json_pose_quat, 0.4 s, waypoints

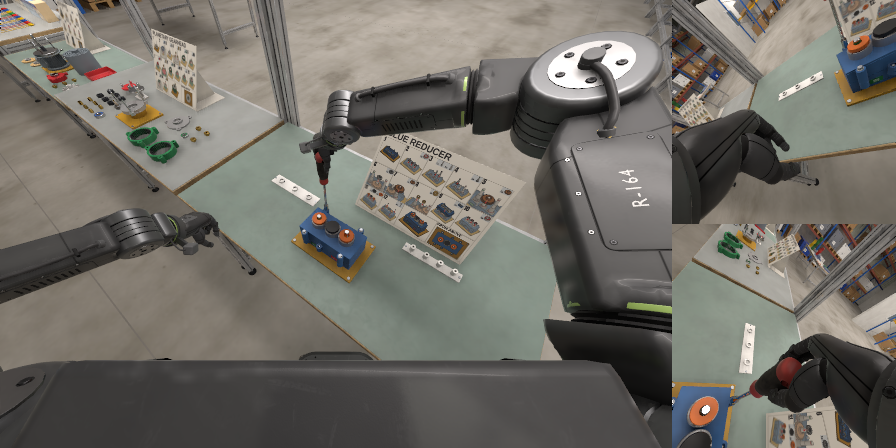R 588 35 1146, -2 -1 -100, 93 37 -2, 22, tips 12 21 104, 21 57 105, 5 55 104, -8 34 50, -18 33 45. L 421 324 1042, 0 0 -100, -99 17 0, 10, tips 13 -24 105, 13 -56 106, 5 -37 62, -9 -34 55, -18 -33 50. Base. Head 0 56. Camera 124 3 1551, 56 0 -83, 0 -100 0
{"right": {"position": [0.588, 0.035, 1.146], "rotation": [0.006, -0.560, -0.828, 0.007], "gripper": 0.022, "thumb": [0.012, 0.021, 0.104], "index": [0.021, 0.057, 0.105], "middle": [0.005, 0.055, 0.104], "ring": [-0.008, 0.034, 0.050], "little": [-0.018, 0.033, 0.045]}, "left": {"position": [0.421, 0.324, 1.042], "rotation": [0.001, 0.645, -0.765, 0.000], "gripper": 0.010, "thumb": [0.013, -0.024, 0.105], "index": [0.013, -0.056, 0.106], "middle": [0.005, -0.037, 0.062], "ring": [-0.009, -0.034, 0.055], "little": [-0.018, -0.033, 0.050]}, "base": [0.000, 0.000, 0.000], "head": [0.000, 0.976]}

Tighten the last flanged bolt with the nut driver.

{"right": {"position": [0.589, 0.035, 1.147], "rotation": [-0.001, -0.810, -0.586, 0.000], "gripper": 0.007, "thumb": [0.016, 0.040, 0.099], "index": [0.019, 0.045, 0.102], "middle": [0.005, 0.047, 0.102], "ring": [-0.008, 0.035, 0.047], "little": [-0.018, 0.034, 0.043]}, "left": {"thumb": [0.013, -0.023, 0.105], "index": [0.013, -0.055, 0.106], "middle": [0.005, -0.036, 0.062]}, "head": [-0.002, 0.976]}
